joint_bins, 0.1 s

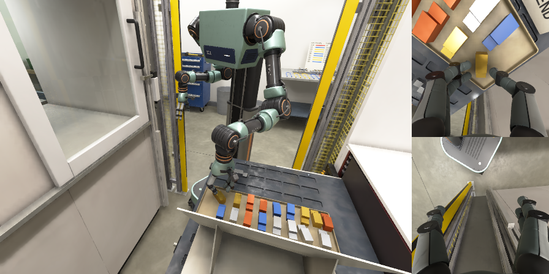R joints -40 -8 137 -6 -96 -37, 207 -222 115, 0 0 -100, 85 52 0, 126, tips 0 -75 146, 12 74 147, -12 74 147. L joints 6 26 86 26 -92 165, 445 397 73, 0 0 -100, 97 -24 0, 31, tips 0 25 145, 12 -24 147, -12 -24 147. Torso joints 846. Base. Camera 833 766 620, -55 -66 -51, -78 63 2

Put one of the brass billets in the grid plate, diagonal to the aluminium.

128 128 128 128 128 128 255 128 128 128 128 128 128 128 128 128 128 128 127 128 129 127 64 128 128 128 128 128 128 128 128 128 128 128 128 128
